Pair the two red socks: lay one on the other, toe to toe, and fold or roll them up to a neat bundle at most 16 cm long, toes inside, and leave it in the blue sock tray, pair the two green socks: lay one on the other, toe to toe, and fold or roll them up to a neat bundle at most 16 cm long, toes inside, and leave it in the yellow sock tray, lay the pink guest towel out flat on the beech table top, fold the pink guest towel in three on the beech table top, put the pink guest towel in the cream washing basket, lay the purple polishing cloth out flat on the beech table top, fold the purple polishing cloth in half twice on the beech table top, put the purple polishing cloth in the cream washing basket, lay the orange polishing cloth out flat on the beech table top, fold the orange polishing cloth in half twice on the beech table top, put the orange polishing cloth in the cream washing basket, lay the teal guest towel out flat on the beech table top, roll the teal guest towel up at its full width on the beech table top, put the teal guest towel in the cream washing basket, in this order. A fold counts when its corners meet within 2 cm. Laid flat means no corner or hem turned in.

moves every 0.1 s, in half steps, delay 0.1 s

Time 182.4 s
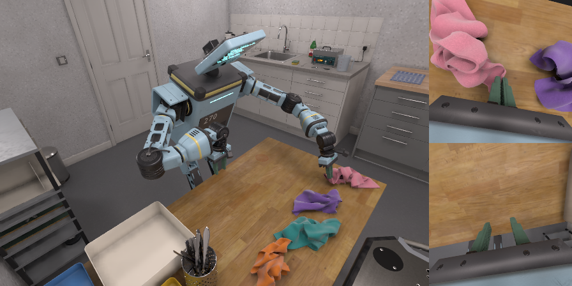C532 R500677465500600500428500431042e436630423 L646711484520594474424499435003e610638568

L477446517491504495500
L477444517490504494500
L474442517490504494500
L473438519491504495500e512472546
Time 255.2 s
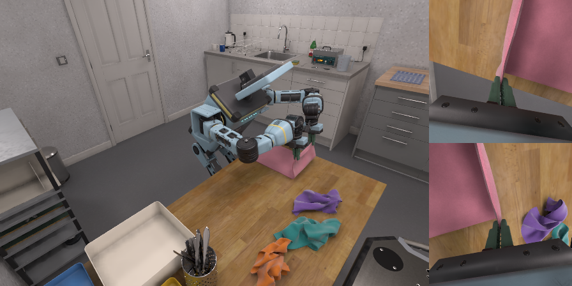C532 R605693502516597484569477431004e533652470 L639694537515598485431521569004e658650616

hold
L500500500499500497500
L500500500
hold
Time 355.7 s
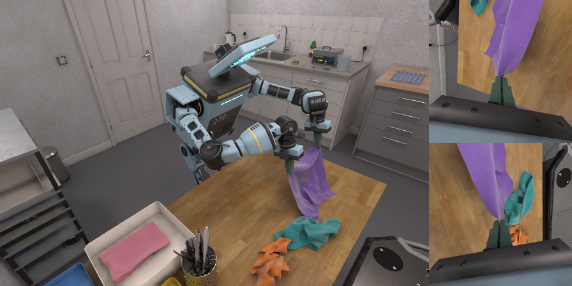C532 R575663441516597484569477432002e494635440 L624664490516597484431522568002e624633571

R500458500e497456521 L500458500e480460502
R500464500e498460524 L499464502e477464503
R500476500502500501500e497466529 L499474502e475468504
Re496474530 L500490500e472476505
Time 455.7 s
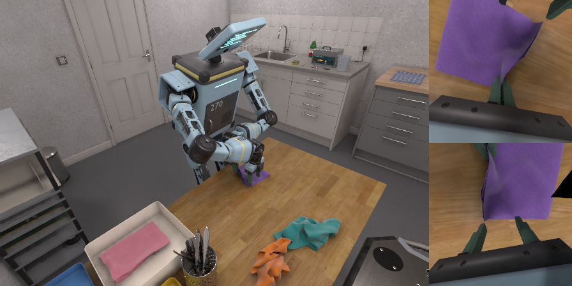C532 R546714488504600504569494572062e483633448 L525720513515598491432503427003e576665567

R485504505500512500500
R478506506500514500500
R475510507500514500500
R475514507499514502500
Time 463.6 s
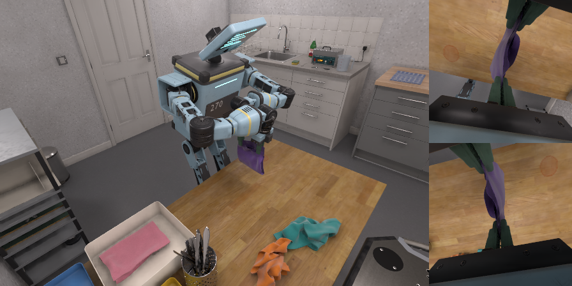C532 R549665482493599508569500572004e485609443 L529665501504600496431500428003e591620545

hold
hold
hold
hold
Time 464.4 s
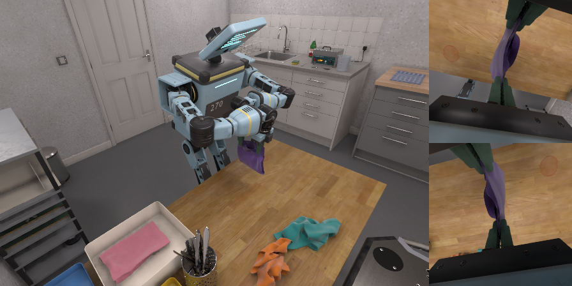C532 R549665482492599508569500572004e485609442 L529665501504600496431500428003e591620545

B499491500
B499489500
B498487500
B498486500
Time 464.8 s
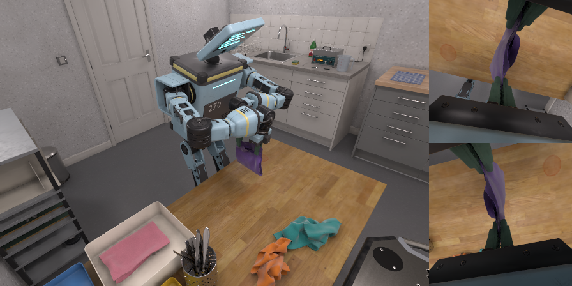C532 R546665480493599508569500572004e482609440 L527665499504600496431500428003e588620542

B498484501
B498482501
B498480500
B497478500
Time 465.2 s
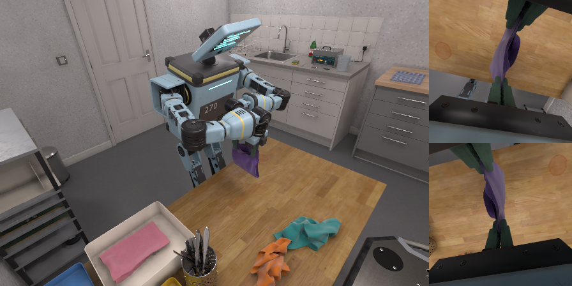C532 R541665475492599508569500572004e476609436 L521665494504600496431500428003e582620538

B497476500
B497474501
B497473501
B496472500
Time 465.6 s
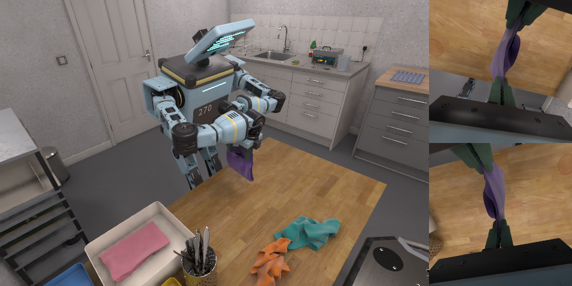C532 R534665470493599508569500572004e468609429 L514665489504600496431500428003e574620532

B496470500
B496469500
B496467501
B496466501
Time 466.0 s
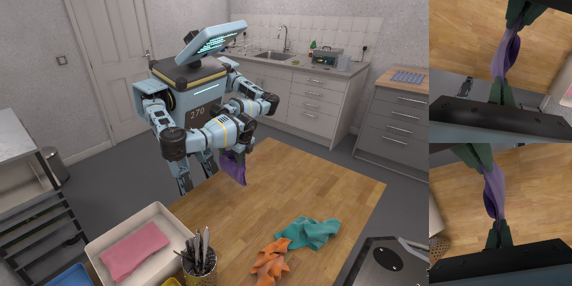C532 R523665461493599508569500572004e459609421 L503665480504600496431500427003e564620524

B496465501
B495464500
B495462500
B495462501
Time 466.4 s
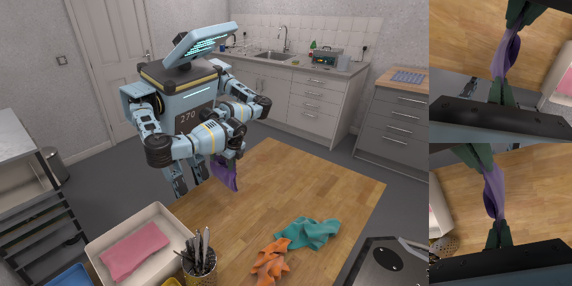C532 R511665452492599508569500572004e447609412 L491665471504600496431500427003e552620515

B495461501
B495461501
B495460500
B495460500
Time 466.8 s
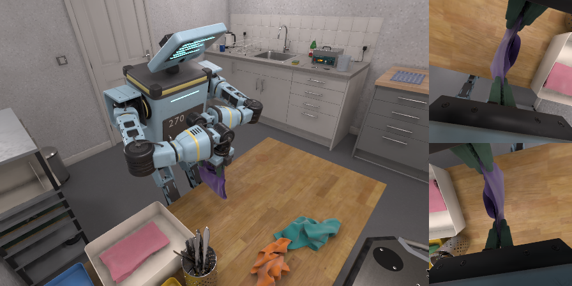C532 R498665441492599508569500573004e434609402 L478665460504600496432500427003e539620505

B495459501
B495459501
B495458501
B495458500
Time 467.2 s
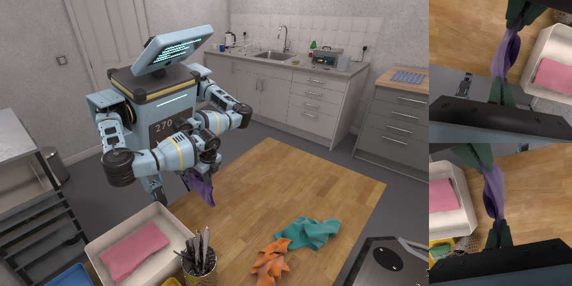C532 R486665432492599508569500573004e421609391 L466665451504600496432500427003e526620494

B495459500
B495459501
B495459501
B495459501
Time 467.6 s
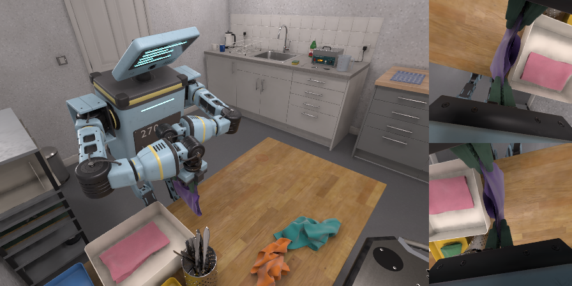C532 R471665419492599508569500573004e407609379 L451665438504600496432500427003e512620483

B495460500
B495461500
B495462501
B495462501
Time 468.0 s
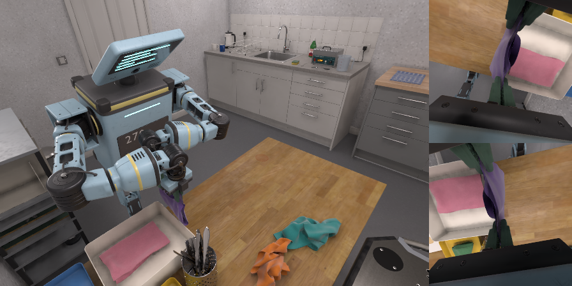C532 R459665409493599508569500573004e393609368 L439665428504600496432500427003e498620472

B496463501
B496464500
B496465500
B496466500
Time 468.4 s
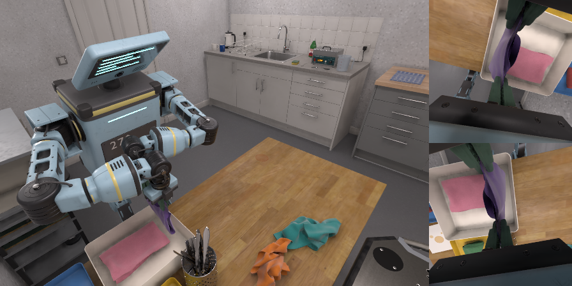C532 R445665398492599508568500573004e381609358 L425665417504600496432500427003e486620462

B496467501
B496468501
B496470501
B496471500
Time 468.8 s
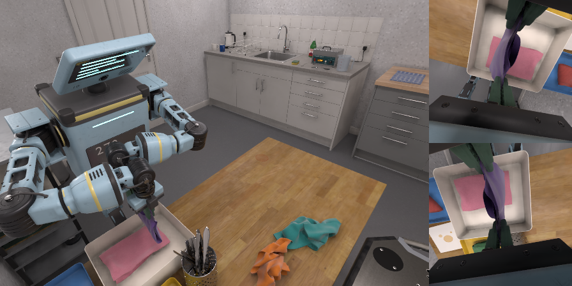C532 R434665389492599508568500573004e370609349 L414665408504600496432500427003e475620453

B496472500
B497474500
B497476501
B497478501
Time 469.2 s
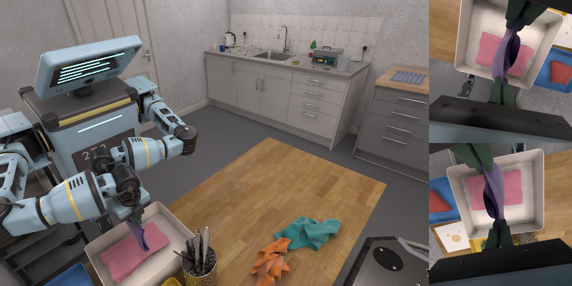C532 R424665382492599508568500573004e361609341 L404665400504600496432500427003e465620445

B498480500
B498482500
B498483500
B498485500
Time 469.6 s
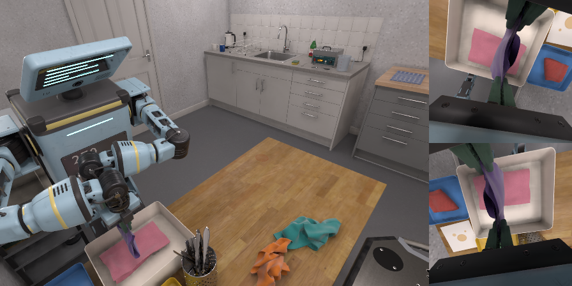C532 R418665376492599508568500573004e354609336 L398665395504600496432500426003e458620440

B498487500
B499489500
B499491501
B499493500
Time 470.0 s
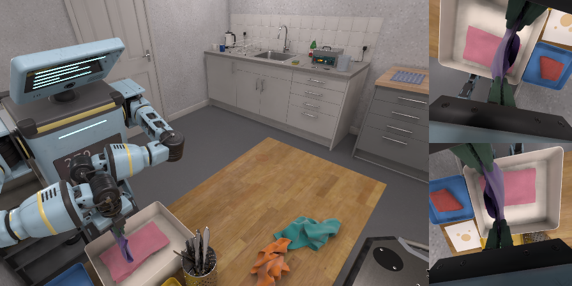C532 R413665372492599508568500573004e350609332 L393665391504600496432500426003e454620436

B499495500
hold
hold
hold
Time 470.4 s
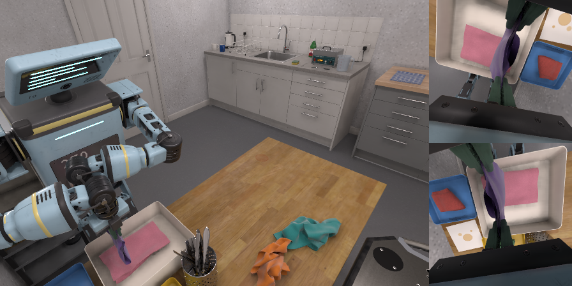C532 R411665371492599508568500573004e348609331 L391665390504600496432500426003e452620435

R500500500 L500500500
hold
hold
hold
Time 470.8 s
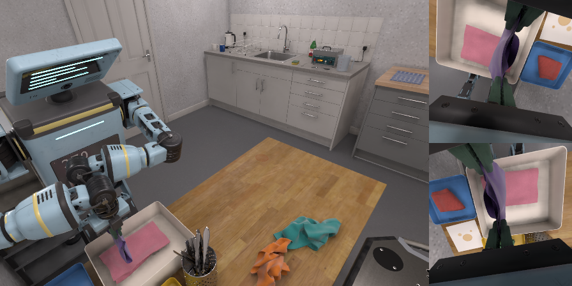C532 R412665371492599507568500573004e348609331 L392664390504600496432500426003e452620435

hold
hold
hold
hold
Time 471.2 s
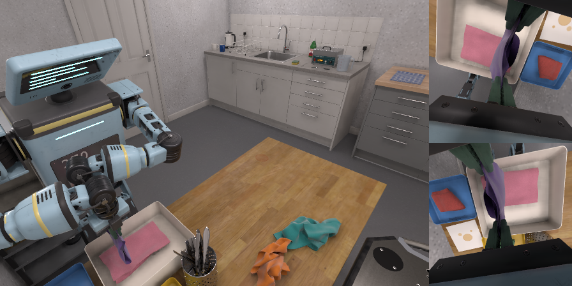C532 R412665371493599507568500573004e348609331 L392665390504600496432500426003e452620435

hold
hold
hold
R485514489500504500500 L488514497500504500500
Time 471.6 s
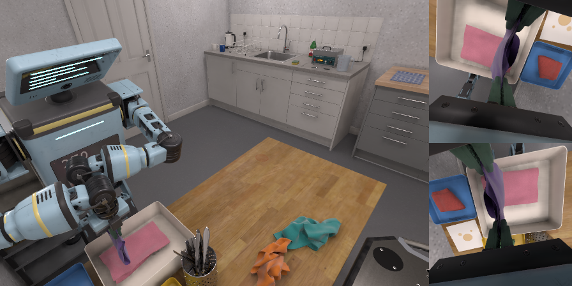C532 R412665371493599507568500573004e348609331 L392665390504600496432500426003e452620435

R470530480500508500500 L475530495500508500500
R461546480 L466546492
R465554484 L467554490
R472562488 L470562492501502503500
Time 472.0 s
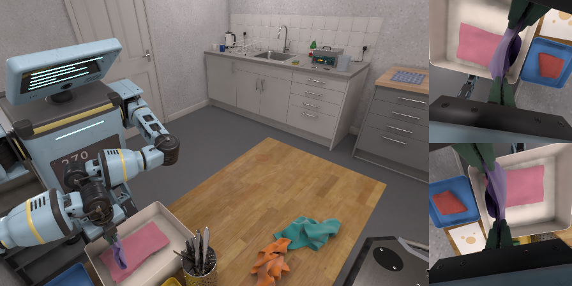C532 R406670368493599508571500571004e342612329 L388670388504600496430500429003e449623433

R480562491 L478564494
R490556494501500498500 L486558496502500501500
R501546498 L497550501501500498500
R514536512502502497500 L513538514502500497500e507510508
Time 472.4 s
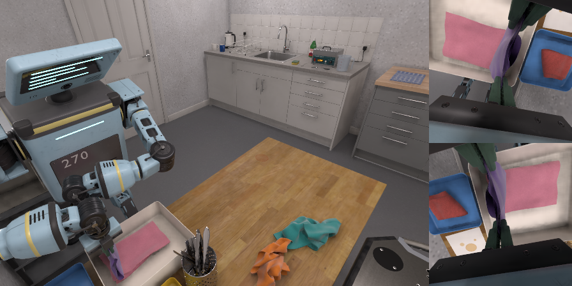C532 R402683367493599508571499571004e338618328 L383683387504600497429501429003e444630432

R524528526503500495500 L525530528504500498500
R535528532503500495500e535514516 L534530538504500498500
R541532537504500498500 L538536543504500498500
R541540540504500498500 L539542544504498498500
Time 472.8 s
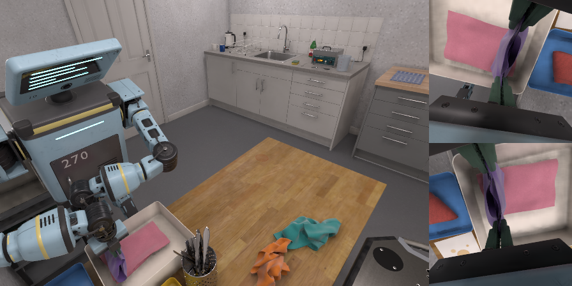C532 R406690371496599510571496570004e342622330 L388690392507600499429504429003e448632436

R543548541503500495500 L538546543505498499500
R541552540503502495500 L537552540506500497500
R541556537 L536554537
R538558534502500497500 L535556536504500498500e520514533
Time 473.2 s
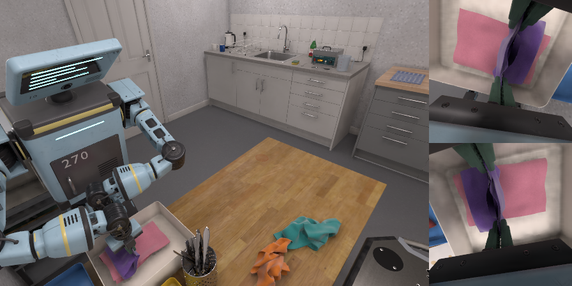C532 R415699380498599513571493570004e351629336 L396700400509600502430507429003e454636443

R536554530503500495500 L531554534504500498500
R527544525503500495500 L525546528505500496500
R520536521503500495500 L521536524
R517526514503500495500 L515526518504500498500
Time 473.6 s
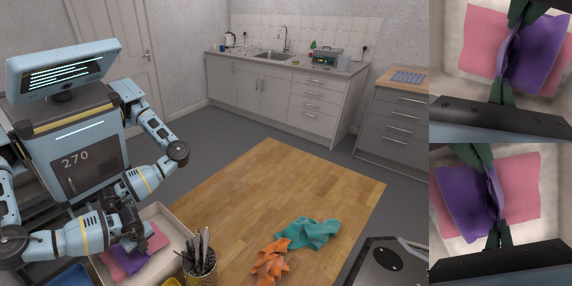C532 R422711387500599515571490569004e357636344 L403710407511599504430511429003e457639449

R511518509504500498500 L510518515504500498500
L505512507
R503502499501500498500
hold
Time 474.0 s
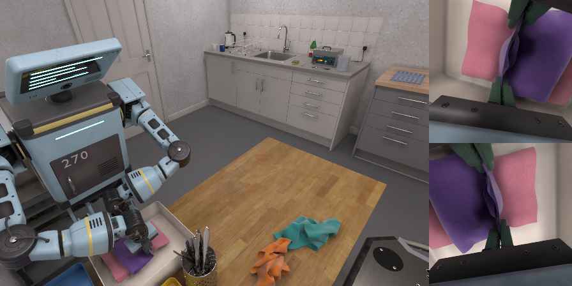C532 R424715389502598517571487569004e358639346 L405714409513599506430513429003e457641451

hold
hold
hold
R504494500503502495514 L501494505505500496515
R510486503508502491526 L502488508509498492527
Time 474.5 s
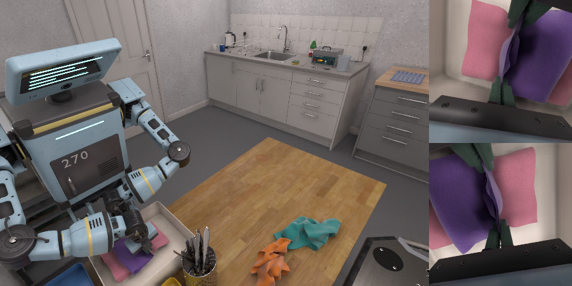C532 R424715389502598517571486569004e358639346 L405714409513599506430513429003e457641451

R509486508511502488500 L506486506511498488500
R508488509513502489511 L509490505514498487505
R511492513514502487500 L512494511514500487500
R516494516512502486500 L516496516512500486500
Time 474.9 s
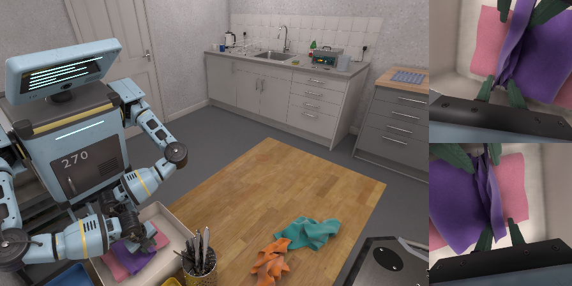C532 R427712391511596526571474566032e354639344 L406712411522596515433526431031e455640447

R519498520509500492500 L520498521509500489500
R520498521506500494500 L520498521506498494500
R515498513 L515500513
hold
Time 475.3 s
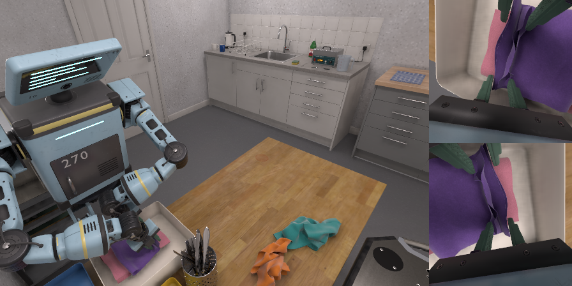C532 R431711395517593531569466564032e354642345 L410711415527594521435534432031e455639447

R500500500
hold
hold
hold
R512502507 L507500511
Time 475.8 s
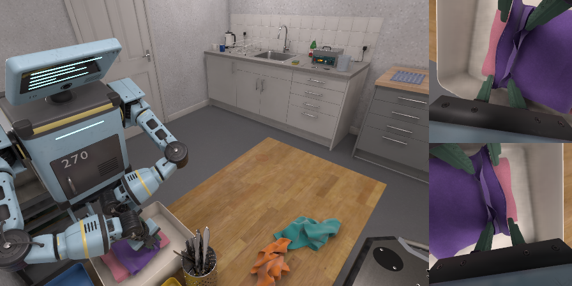C532 R431711395518593531569466564032e354642345 L411712415527594521435534432031e456639448

R524504514 L518500522e519492515
R527504520 L523502527
R525504521 L523502525
R520504521e525496517 L521502524
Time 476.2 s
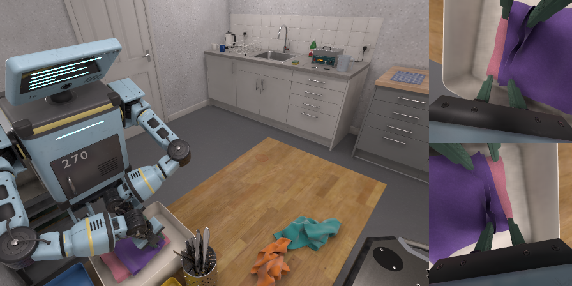C532 R435712397517593531569466564032e358642348 L414712419528594521435534432031e459638450

R518500522 L520500521
R516498516499500502500 L518498517499502502500
R515494513496500502500 L515494513498500503500
R511484509495500504500 L510484510495500504500
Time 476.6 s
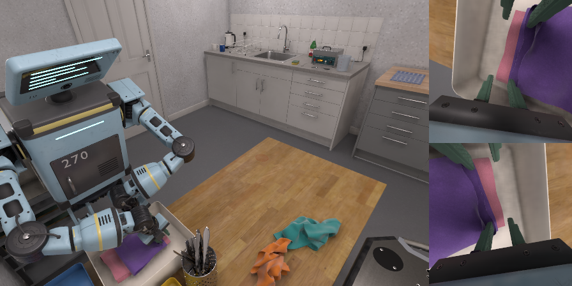C532 R439712402517594531569466564032e363642352 L418712423527594520435534432031e463637455

R506472506494498506505 L506474506494500506505
R502456501491498508500 L502458501491500508500
R499442502489498512500 L499444497489502512505e528466523
R499430502485498514500 L499434497485502514500
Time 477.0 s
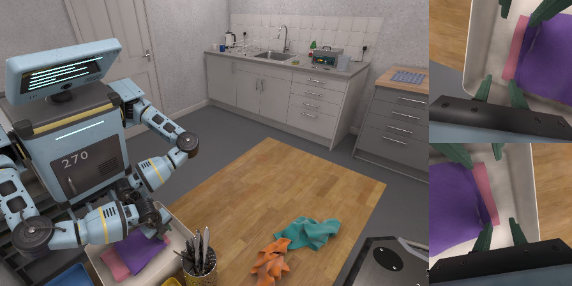C532 R440706403513596526570473566037e367638353 L419706425523596516433527431036e467634460

R499430502484498516500 L500434500485500514500
R499454502 L500456500491500511500
R500484500497500505504 L500486500
hold
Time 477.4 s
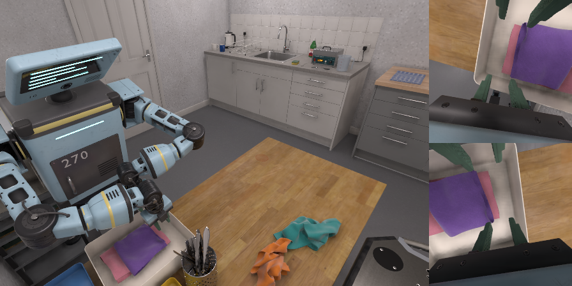C532 R440693403503598517571485569037e373629355 L419693425513599506431514429037e473627466

hold
R500502500500500500497
hold
hold
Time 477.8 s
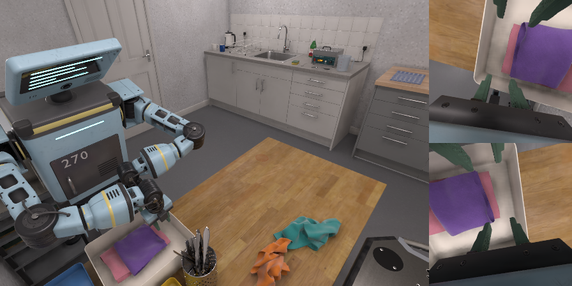C532 R440693403502599517571486569038e373629355 L419693424513599506431514429037e473627466

L500500500
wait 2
B500501500
B501504500
B501507500
R502500501 B502510500
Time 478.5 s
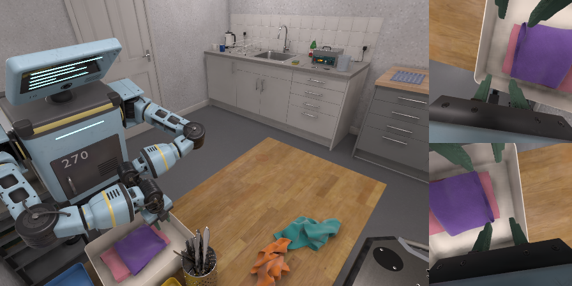C532 R440693403502599517571486569038e374629355 L419693425513599507431514429037e474627467

B502512499
B502515499
B503518499
B504520500
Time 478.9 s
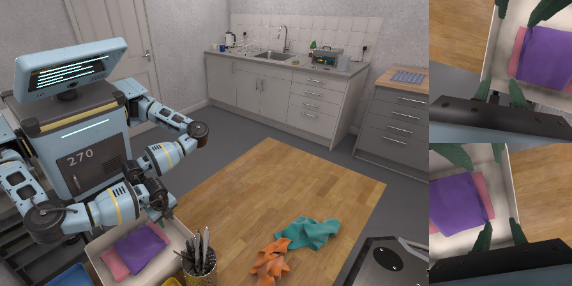C532 R445693406502599517571486569038e378629358 L424693428513599507430514430037e478627470

B504523500
B504525499
B505527499
B505529499
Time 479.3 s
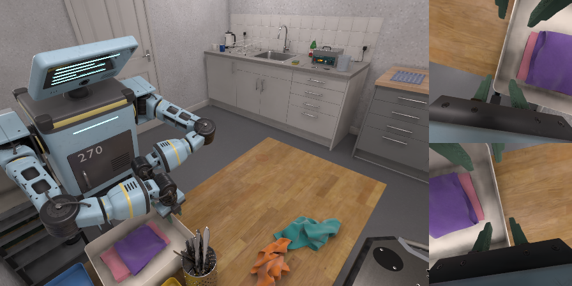C532 R452693412502599517572486569038e386629364 L431693433513599507430514430037e486627475

B505532499
B505533499
B506535499
B506536499
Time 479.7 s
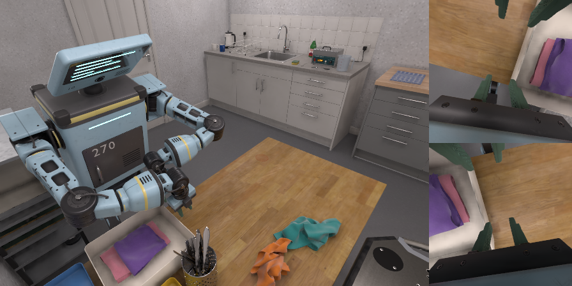C532 R463693420503599517572486568038e396629372 L442693441513599506430514430037e497627483

B507537499
B507538499
B507539499
B506539498
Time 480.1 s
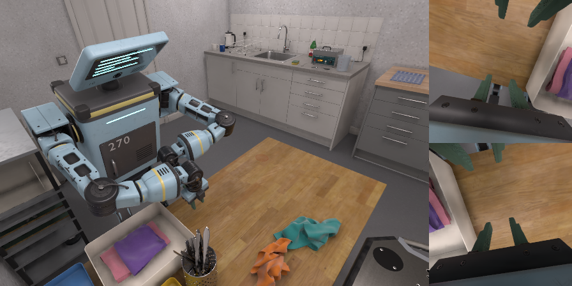C532 R476693429503599517572486568038e409629382 L455693451513599506430514430037e510627492

B507540498
B507540499
B507540499
B507540499
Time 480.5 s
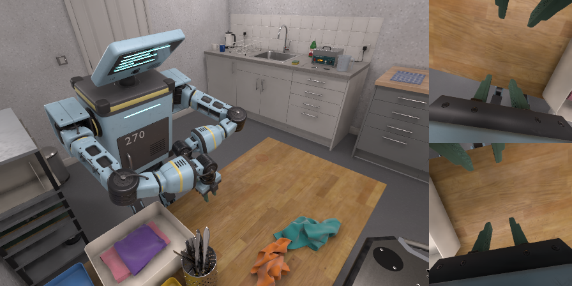C532 R490693439503599517572486568038e422629392 L469693461513599506430514430037e524627502

B507540499
B506539499
B506538499
B506537499
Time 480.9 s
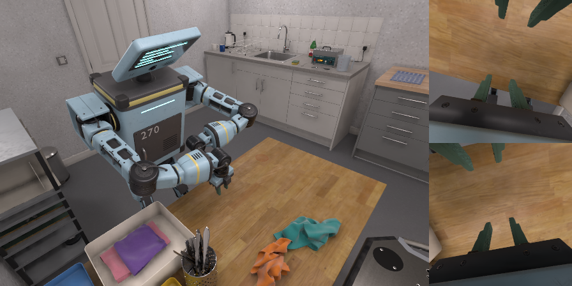C532 R504693449503599517572486568038e436629402 L483693471513599506429514431037e538627512

B506536499
R500500500 B506535498
B506534499
B506532499
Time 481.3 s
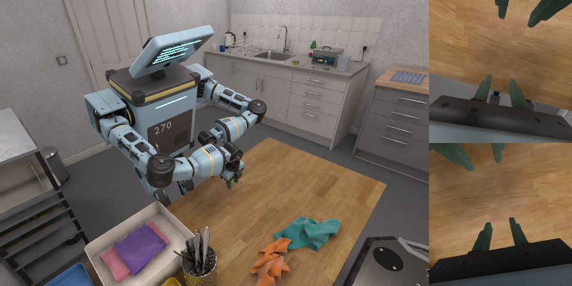C532 R516693458503599517573486567038e449629411 L496693480513599506429514431037e551627521

B505530499
B505527499
B504526499
B504523499
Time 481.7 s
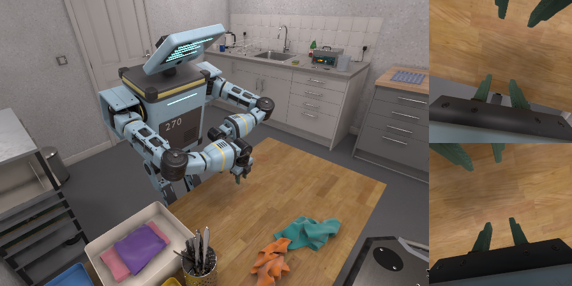C532 R527693465503599517573487567038e459629419 L507693487513599506429514431037e561627528

B504521499
B503518500
B502516500
B502513500
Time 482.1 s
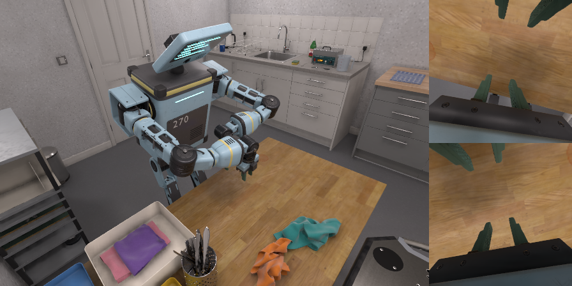C532 R534693470503599517573487567038e466629424 L513693492513599506429514431037e569627533

B502510499
B502507500
B501505500
hold
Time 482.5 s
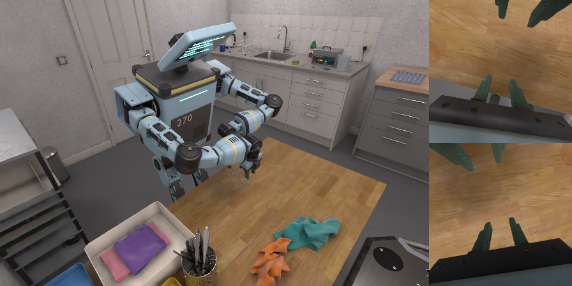C532 R538693473503599517573487567038e470629427 L518693495513599506429514431037e573627536

hold
hold
hold
hold
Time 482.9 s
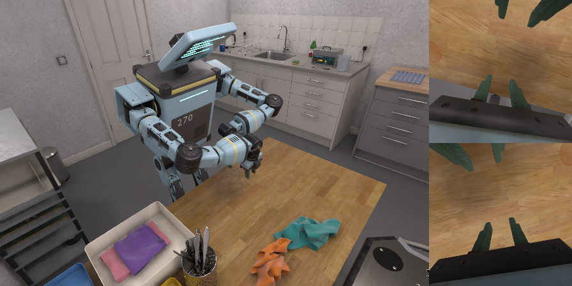C532 R539693474503599517573486567038e471629427 L518693496513599506429514431037e573627536

hold
R493496489500512500500 L514494496500514500500
R486492476497526501504 L527488490498526499500
R482490467497530501500 L534484485498532499500
